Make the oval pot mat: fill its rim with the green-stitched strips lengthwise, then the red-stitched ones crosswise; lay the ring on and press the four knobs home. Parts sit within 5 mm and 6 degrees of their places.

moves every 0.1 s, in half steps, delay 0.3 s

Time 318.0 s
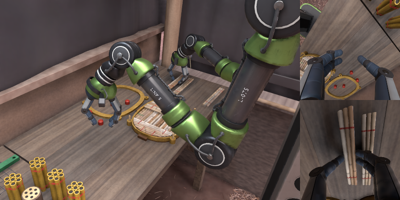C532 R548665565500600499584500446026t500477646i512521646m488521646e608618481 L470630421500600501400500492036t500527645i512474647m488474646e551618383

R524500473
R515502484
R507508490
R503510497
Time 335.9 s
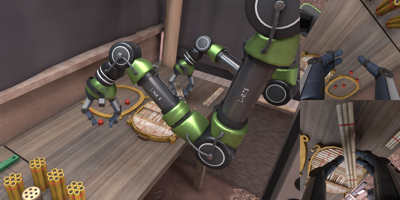C532 R542653511495600492599506509027t500477645i512522647m488521647e627616461 L470630421500600501400500492036t500527645i512474647m488474646e551618383

R464498441497454508500
R465500439498454510500
R465500439498454510500
R467500438498454510500
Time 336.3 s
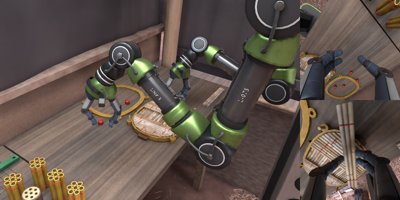C532 R536653502493599490594510533027t500477645i512522647m488521647e626617464 L470630421500600501400500492036t500527645i512474647m488474646e551618383

R465498439498456510500
R464500441498456510500
R461498441498456510500
R462498442500454511500
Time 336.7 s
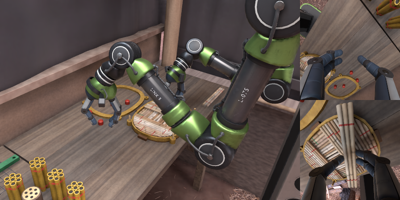C532 R531654492491599487582514555027t500477645i512522647m488521647e624617468 L470630421500600501400500492036t500527645i512474647m488474646e551618383

R464500441500454511500
R465504445501456510500
R472518452500464508500
R479532465500474506500
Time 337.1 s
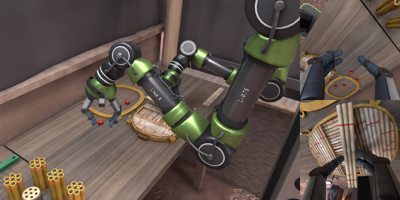C532 R524654483489598485566518573027t500477645i512522647m488521647e620618471 L470630421500600501400500492036t500527645i512474647m488474646e551618383

R491542478
R498540489500492503500
hold
R503514497
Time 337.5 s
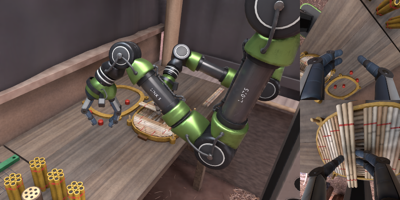C532 R520658477489598483552520583027t500477645i512522647m488521647e617618473 L470630420500600501400500492036t500527645i512474647m488474646e551618383

hold
hold
hold
hold
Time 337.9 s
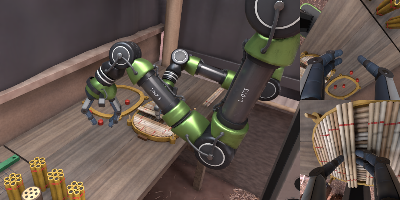C532 R520661477488598483551520584027t500477645i512522647m488521647e618618473 L470630420500600501400500492036t500527645i512474647m488474646e551618383

R500502497500502500500
R500506494
R500510494
R502510496m500499500
Rt500501500i500499500
R503504500t500499500i500501500m500501500
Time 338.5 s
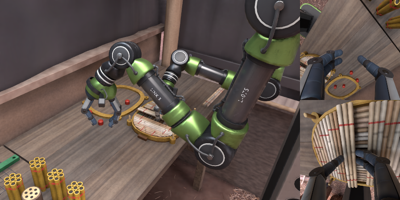C532 R520662476488598483551521583027t500477645i512522647m488521647e618618473 L470630420500600501400500492036t500527645i512474647m488474646e551618383

Rt500498500i500502500m500502500
Rt500496500i500504500m500504500
hold
hold
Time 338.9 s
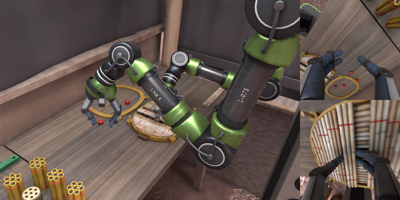C532 R520663476488598483552521583028t500477645i512522647m488522647e618618473 L470630420500600501400500492036t500527645i512474647m488474646e551618383

Ri500502500m500503500
Ri500502500m500503500
R500500497i500502500m500504500
R497498494499500499500
R496500493i500502500
R496500490497500497500m500502501
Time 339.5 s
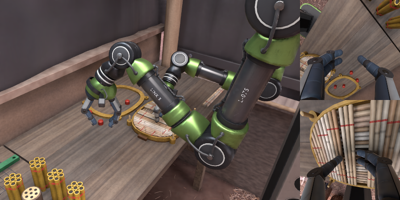C532 R520663476488598483552520583035t500473646i512525646m488525646e618618473 L470630420500600501400500492036t500527645i512474647m488474646e551618383

R496500490
R496500490
Ri500499500m500499501
R499502496
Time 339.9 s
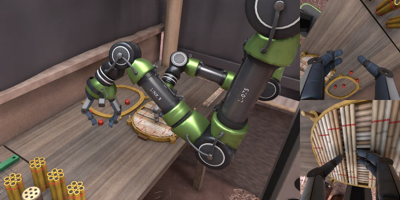C532 R520663475489598483552520583037t500473646i512527646m488528646e617618473 L470630421500600501400500492036t500527645i512474647m488474646e551618383

hold
Rm500498500
hold
hold
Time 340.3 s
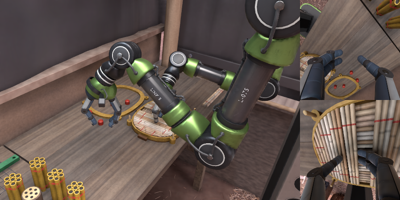C532 R519663474490598482552520583037t500473646i512527646m488527647e617618473 L470630421500600501400500492036t500527645i512474647m488474646e551618383

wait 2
R503490500
R504482504
R509478513499506499500
R516478526500514497500
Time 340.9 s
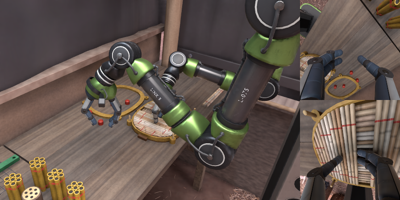C532 R519663474490598482552521583036t500473646i512526646m488526647e617618473 L470630420500600501400500492036t500527645i512474647m488474646e551618383

R524476543500526494500
R533472559500538492500
R541472574502544490500
R548476581502548487500
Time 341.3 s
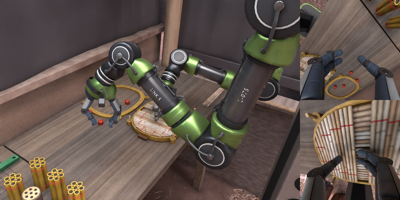C532 R520660476490598482555520581036t500473646i512526646m488526647e618618473 L470630420500600501400500492036t500527645i512474647m488474646e551618383

R551484584503548489500
R554490587503548489500
R558496588506548489500
R558500591506550489500
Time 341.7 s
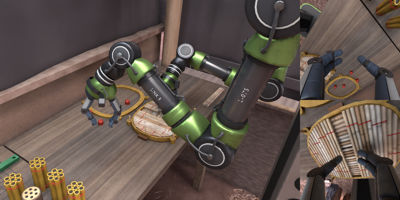C532 R526656488491598485573517566036t500473646i512526646m488526647e621618470 L470630420500600501400500492036t500527645i512474647m488474646e551618383

R559502590506550489500
R555504585506548489500
R540502561504534493500
R523502536
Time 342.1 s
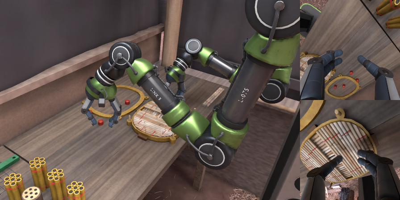C532 R535655502493599488589511545036t500473646i512526646m488526647e623617465 L470630421500600501400500492036t500527645i512474647m488474646e551618383

hold
R504500504
hold
hold
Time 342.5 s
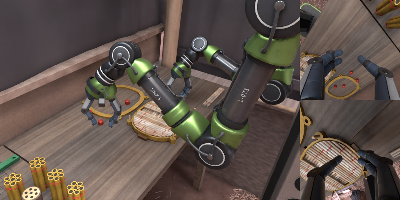C532 R541656511495599491596507528036t500473646i512526646m488526647e623617464 L470630421500600501400500492036t500527645i512474647m488474646e551618383

hold
R501498499 L501504499
Re497512503 L501510499e500512500
Re496524504 L501522499e500524500
Re493538507 L501532499e499536501
Re490546510 L501540499e499544501
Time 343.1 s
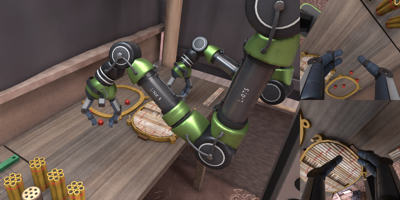C532 R541656512495600492596507528036t500473646i512526646m488526647e623617464 L470630421500600501400500492036t500527645i512474647m488474646e551618383

Re488552511 L501546499e499548501
Re487554512 L503548500e499552501
Re485556514 L503550500e499552501
Re485552514 L503548500e499550501
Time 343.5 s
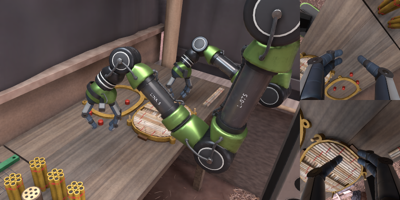C532 R541656512495600492596507528036t500473646i512526646m488526647e622624465 L470636420500600501400500492036t500527645i512474647m488474646e551624383

Re485548514 L501542499e499544501
Re487538512 L501534499e499536501
R501500499 L501524499e499526501
L501514499
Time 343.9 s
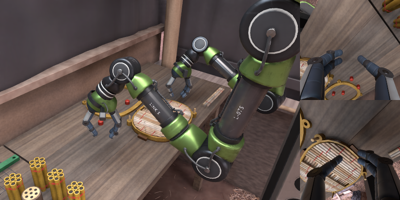C532 R541656512495600492596507528036t500473646i512526646m488526647e620632466 L470643421500600501400500492036t500527645i512474647m488474646e551632383

hold
hold
hold
R510500510501506499500
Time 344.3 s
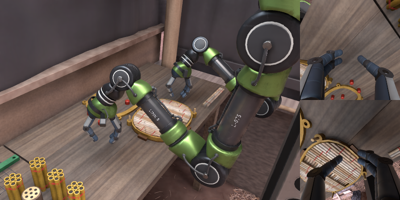C532 R541656512495600492596507528036t500473646i512526646m488526647e619635467 L470647421500600501400500492036t500527645i512474647m488474646e551635383

R518502525503514497500t500496500i500504500m500504500
R531502545503526494500t500488500i500512500m500513500
R542504562503536494500t500497500i500503500m500504500
R551502575506542495500t500491500i500508500m500509500
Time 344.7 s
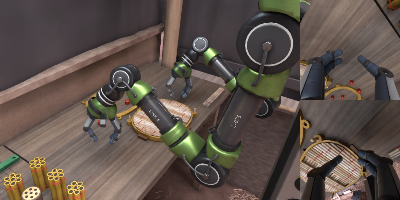C532 R542656513496600492596506526037t500472646i512527646m488526647e619635467 L470648420500600501400500492036t500527645i512474647m488474646e551635383

R557502578506544495500t500497500i500503500m500503500
R560502576507544493500t500488500i500512500m500512500
R563504567506546495500t500497500i500504500m500503500
R569508556506546495500t500491500i500510500m500510500
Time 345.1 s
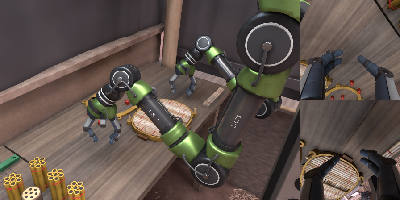C532 R549657524497600495600503506055t500463646i512535647m488536647e618635466 L470648421500600501400500492036t500527645i512474647m488474646e551635383

R573512544504546496500t500485500i500515500m500515500
R577514532503546497500t500477500i500523500m500523500
R578514525503546497500t500474500i500525500m500525500
R581516523501546499500t500483500i500516500m500516500
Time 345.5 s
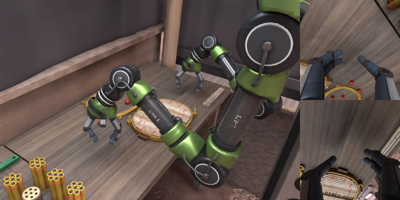C532 R559658533499600497598501482077t500453646i512546647m488546647e618635463 L470648421500600501400500492036t500527645i512474647m488474646e551635383

R581518523501546499500t500490499i500511499m500510499
R577520521501544499500m500504499
R569522518501538499500
R550524513501528499500
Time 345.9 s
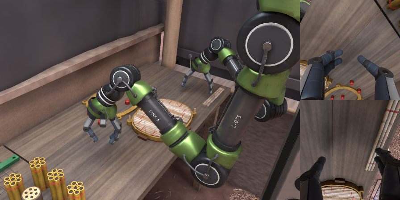C532 R571660538499600498591500458126t500428646i512571647m488571647e619634456 L470648420500600501400500492036t500527645i512474647m488474646e551635383

R532524508501518499500
R517518503
hold
hold
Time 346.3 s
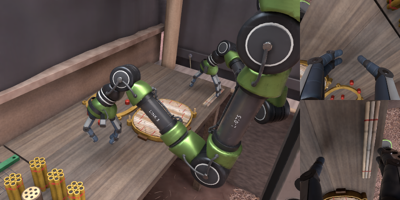C532 R580664540499600499582500443126t500426646i512573646m488573647e618633451 L470648420500600501400500492036t500527645i512474647m488474646e551635383

hold
hold
R501508499
R501514499t500503500i500496500m500496500
Rt500503501i500497501m500498501
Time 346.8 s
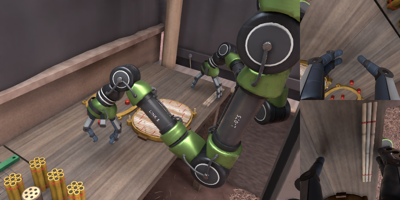C532 R581665540499600499581500441126t500426646i512573646m488573647e618632450 L470648421500600501400500492036t500527645i512474647m488474646e551635383

Rt500503500i500497500m500498500
Rt500502501i500498501m500499501
Rt500506501i500495501m500495501
R503500500t500501500i500499500m500501500
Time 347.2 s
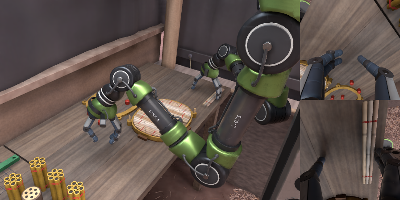C532 R581667540499600499581500441124t500429646i512570647m488570647e618632450 L470648421500600501400500492036t500527645i512474647m488474646e551635383

Rt500503500i500498500m500498500
Rt500502499i500498499m500497499
Ri500497499m500492499
Rt500503499i500497499m500498499
